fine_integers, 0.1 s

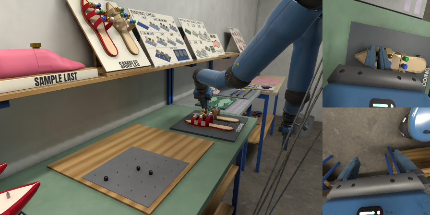R 101 -538 647, 0 0 -100, 0 100 0, 94. L 521 -279 890, 3 -50 -87, -100 -4 0, 12. Base. Camera 82 894 1243, 51 -81 -28, -85 -53 0
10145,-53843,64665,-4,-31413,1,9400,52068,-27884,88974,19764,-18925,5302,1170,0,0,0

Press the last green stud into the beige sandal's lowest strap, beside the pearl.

10141,-53850,64650,-4,-31415,-2,9400,52004,-27949,88940,19673,-19003,5275,2570,2,6,0
